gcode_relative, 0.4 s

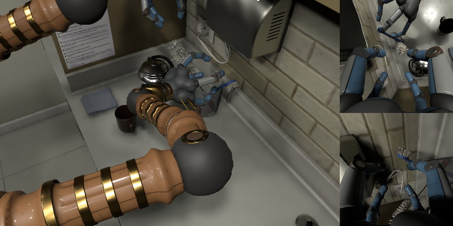R 840 75 233, 98 15 -13, -20 80 -56, 86, tips 0 -53 179, 53 0 178, 0 53 179, -53 0 179. L 796 278 366, 23 -46 -86, -94 -34 -7, 86, tips 0 53 179, 53 0 179, 0 -53 179, -53 0 179. Camera 353 -551 885, 32 60 -73, 88 -47 -1

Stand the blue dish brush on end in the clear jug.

T1 G91 G1 X-60.8 Y-8.6 Z20.6 A0.0 B0.0 C0.0 S86.5
T2 G91 G1 X-0.3 Y0.0 Z0.2 A0.0 B0.0 C0.0 S86.1
